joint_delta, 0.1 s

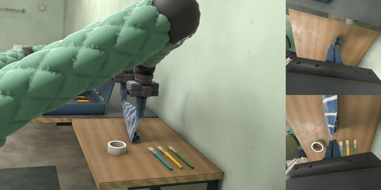R joints 123 9 -115 95 -57 70 162, 714 181 118, 0 0 -100, 100 1 0, 2. L joints 99 61 -85 107 97 -101 -49, 733 393 118, 0 0 -100, 100 -9 0, 2. Torso joints 481. Camera 215 -846 476, 43 87 -24, 90 -41 11

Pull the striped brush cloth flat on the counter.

R500500500500500500500502 L500500500500500500500501
